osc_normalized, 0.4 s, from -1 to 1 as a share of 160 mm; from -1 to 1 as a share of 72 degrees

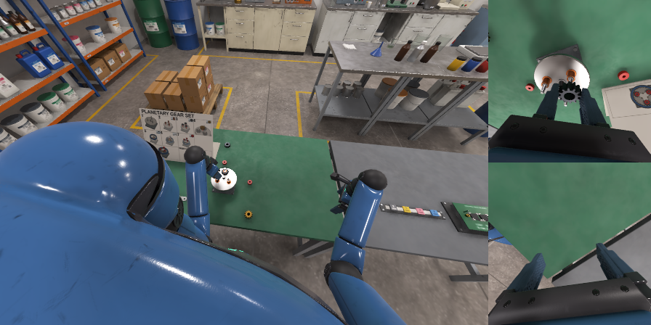R 561 -170 120, 6 6 -100, 100 -2 6, 94. L 381 385 128, 29 -3 -96, 11 99 0, 39. Base. Camera 92 39 818, 50 31 -81, 53 -85 0

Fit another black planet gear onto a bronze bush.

[0.000, 0.000, 0.000, 0.000, 0.000, 0.000, -1.00, -0.022, 0.007, -0.153, -0.008, -0.057, 0.006, 0.28, 0.000, 0.000, 0.000]
